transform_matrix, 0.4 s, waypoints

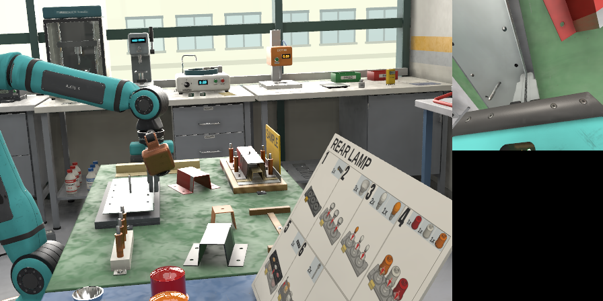R 409 -4 42, -2 -1 -100, 95 30 -2, 2. Camera 869 -1365 442, -18 96 -21, 98 18 -4
matrix: -0.298 0.955 -0.015 0.409 0.955 0.297 -0.013 -0.004 -0.008 -0.018 -1.000 0.042; gripper: 0.002

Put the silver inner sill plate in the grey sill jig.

matrix: -0.298 0.954 -0.025 0.409 0.955 0.297 -0.016 -0.004 -0.008 -0.029 -1.000 0.037; gripper: 0.000
